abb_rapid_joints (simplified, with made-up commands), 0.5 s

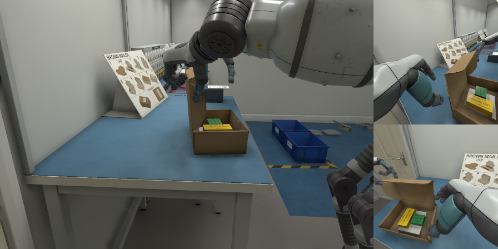R joints 88 43 -68 117 47 -58 82, 701 34 185, -3 57 -82, 100 7 0, 90, tips 21 2 153, 30 113 155, 6 113 155. L joints 77 62 -46 87 115 -51 -24, 793 346 203, 3 -50 -87, -81 50 -31, 33, tips 22 -21 154, 21 -96 155, 9 -54 93. Torso joints 449. Base. Camera 740 998 332, 7 -94 -32, -100 -7 0
T_ROB_R: MoveAbsJ [87.6,42.5,-68.0,117.1,47.3,-57.7,81.9], v10, fine, tool0;
T_ROB_R: g_MoveTo 90.3;
T_ROB_R: Set_thumb [20.9,2.5,153.0];
T_ROB_R: Set_index [29.7,113.2,154.8];
T_ROB_R: Set_middle [5.8,113.3,154.6];
T_ROB_L: MoveAbsJ [76.7,62.3,-46.5,86.8,114.6,-50.9,-24.1], v10, fine, tool0;
T_ROB_L: g_MoveTo 33.3;
T_ROB_L: Set_thumb [21.5,-21.1,153.5];
T_ROB_L: Set_index [21.5,-95.5,154.6];
T_ROB_L: Set_middle [8.5,-54.2,93.2];
Set_torso [449.3];
Set_base [0.0,0.0,0.0];

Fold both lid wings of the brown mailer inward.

T_ROB_R: MoveAbsJ [88.7,41.6,-68.2,113.7,51.5,-55.3,76.3], v30, fine, tool0;
T_ROB_R: g_MoveTo 89.7;
T_ROB_R: Set_thumb [21.0,2.6,153.1];
T_ROB_R: Set_index [29.9,113.1,154.9];
T_ROB_R: Set_middle [5.9,112.6,154.5];
T_ROB_L: MoveAbsJ [75.6,66.0,-49.1,96.3,110.2,-42.9,-14.5], v100, fine, tool0;
T_ROB_L: g_MoveTo 33.5;
T_ROB_L: Set_thumb [21.5,-20.8,153.6];
T_ROB_L: Set_index [21.4,-95.6,154.7];
T_ROB_L: Set_middle [8.5,-54.2,93.4];
Set_base [0.0,0.1,0.0];
